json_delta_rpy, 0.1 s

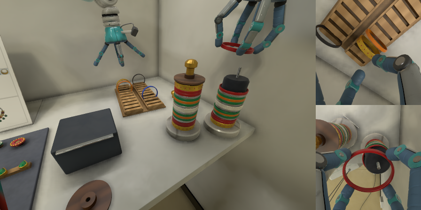R 499 75 1035, 5 16 -99, 30 -94 -13, 64, tips 0 -38 123, 38 0 123, 0 39 123, -39 0 123. L 500 472 948, 8 -5 -100, -54 -84 0, 18, tips 0 16 123, 97 0 108, 0 -16 123, -96 0 109. Base. Head 34 31. Camera 151 51 1064, 70 48 -52, 56 -83 0

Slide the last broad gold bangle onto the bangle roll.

{"right": {"position": {"x": 2.0, "y": -3.7, "z": -5.1}, "rotation": {"roll": -2.7, "pitch": 1.0, "yaw": -0.5}, "grip": 0.39}, "left": {"position": {"x": 1.3, "y": 2.4, "z": -11.1}, "rotation": {"roll": -0.2, "pitch": 0.0, "yaw": -0.1}, "grip": 0.14}}
